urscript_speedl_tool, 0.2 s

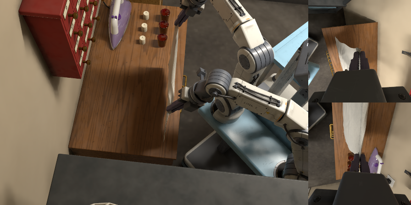R 120 1055 852, -34 94 3, -94 -34 9, 3. L 84 1058 482, -49 87 6, -86 -50 9, 3. Camera 1440, 2 90 43, 100 -2 0

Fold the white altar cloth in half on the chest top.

speedl(in_tool([0.000, 0.000, 0.000, 0.00, 0.00, 0.00]), a=5) # right
rq_move(255) # right
speedl(in_tool([0.000, 0.000, 0.000, 0.00, 0.00, 0.00]), a=5) # left
rq_move(255) # left
